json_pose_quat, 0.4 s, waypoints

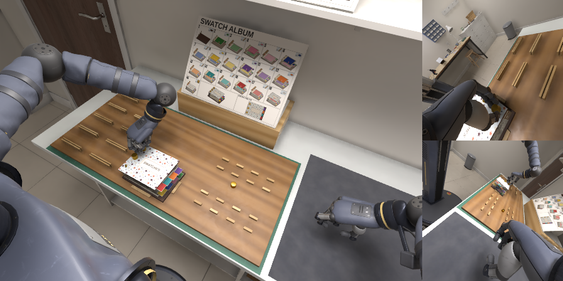R 466 -434 116, 0 0 -100, 0 100 0, 17, tips 17 24 107, 17 69 107, 6 43 74, -10 40 66, -21 39 60. L 453 210 90, 0 -2 -100, 87 -49 1, 11, tips 15 -33 124, 24 -59 125, 6 -60 125, -10 -43 56, -22 -41 51. Base. Camera 92 -241 748, 58 29 -76, 48 -87 3
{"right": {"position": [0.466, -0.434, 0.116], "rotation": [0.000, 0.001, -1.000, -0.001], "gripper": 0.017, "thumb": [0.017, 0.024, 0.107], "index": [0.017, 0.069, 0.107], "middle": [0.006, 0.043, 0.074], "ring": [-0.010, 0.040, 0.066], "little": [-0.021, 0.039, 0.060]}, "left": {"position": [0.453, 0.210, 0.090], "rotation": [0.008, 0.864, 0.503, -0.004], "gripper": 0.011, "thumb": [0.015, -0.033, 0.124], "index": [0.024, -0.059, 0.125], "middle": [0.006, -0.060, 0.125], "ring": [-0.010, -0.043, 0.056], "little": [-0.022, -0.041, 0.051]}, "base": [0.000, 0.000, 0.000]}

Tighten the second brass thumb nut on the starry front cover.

{"right": {"position": [0.465, -0.434, 0.115], "thumb": [0.017, 0.023, 0.107], "ring": [-0.010, 0.040, 0.065], "little": [-0.021, 0.039, 0.059]}, "left": {"position": [0.452, 0.210, 0.090], "rotation": [0.003, 0.937, 0.348, -0.001], "gripper": 0.000, "thumb": [0.014, -0.049, 0.118], "index": [0.022, -0.052, 0.123], "middle": [0.006, -0.052, 0.122], "little": [-0.022, -0.042, 0.051]}}
